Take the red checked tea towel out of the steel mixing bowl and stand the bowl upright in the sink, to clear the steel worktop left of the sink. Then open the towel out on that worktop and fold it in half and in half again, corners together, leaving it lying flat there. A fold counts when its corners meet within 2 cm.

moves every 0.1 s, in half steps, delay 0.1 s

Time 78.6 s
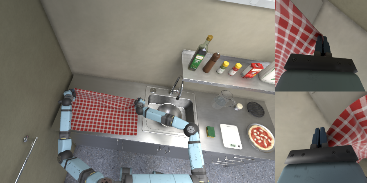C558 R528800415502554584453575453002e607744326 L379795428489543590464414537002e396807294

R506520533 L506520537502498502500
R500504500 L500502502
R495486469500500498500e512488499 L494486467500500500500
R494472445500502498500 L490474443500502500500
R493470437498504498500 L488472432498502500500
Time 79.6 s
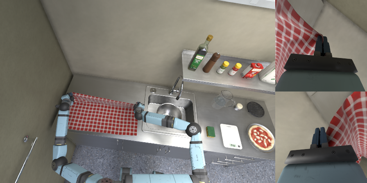C558 R526798397507555583454576454002e610737325 L376793410491544589465415539002e383804272

R493540439497508492500 L489536434494506499500e472490426
R493546441497506492500 L491542437494506499500e480498429
R494546443495506491500 L491546439494506499500
R496544447495506493500 L490546443494506501500
R496544449495506493500 L492548447494506501500
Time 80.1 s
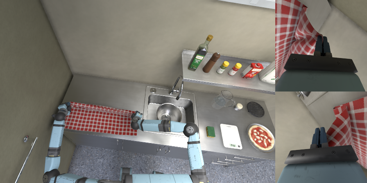C558 R524808382515557581457578454002e606738325 L374802394496548588467417544002e379804256

R497542455493506491500 L493546451492508499500
R499542460493504491500 L495544455490508499500
R499542460493504493500 L495544457490508501500
R499540460495504493500 L497546459490510501500
R498538464495504493500 L496542463492508501500
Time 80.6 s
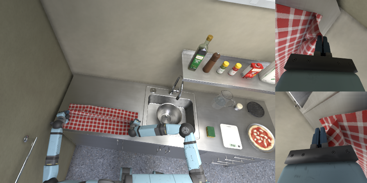C558 R524820369523560577460578451002e600743325 L372814381501554584470420552002e379808244

R497532470494504495500 L497534470494506501500
R500516484e496514502 L498520484496504500500
R500504496e500510502 L500506496498502500500
hold
R500500500500500498500
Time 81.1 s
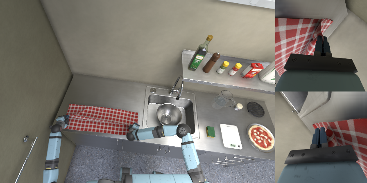C558 R523826363527562574462577449002e597747325 L371822375506558581473423557002e380810239

hold
hold
L500500500
L500500498
R500504496 L498506486498500500500
R501508488498498500500 L497514472
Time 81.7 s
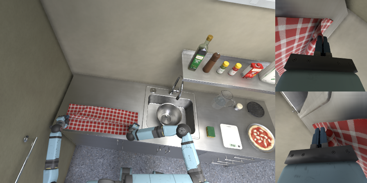C558 R523826363528562574462578449002e596747325 L372822375506558581473423558002e380810239

R500510484496498500500 L498518464498500502500
R500510484 L496518461
R500510484498498500500 L496518461496500500500
R500510484498498500500 L496520461
R500510484496498498500e504514502 L496518461
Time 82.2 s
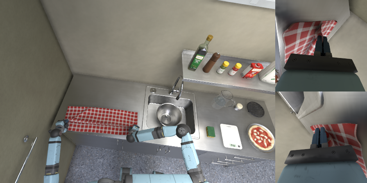C558 R523829359527563573463577447002e596748325 L371826365506560580473424559002e383814230

R500508486e508518503 L496518465498500502500
R501506492498500500500e508514503 L498512478
hold
hold
hold
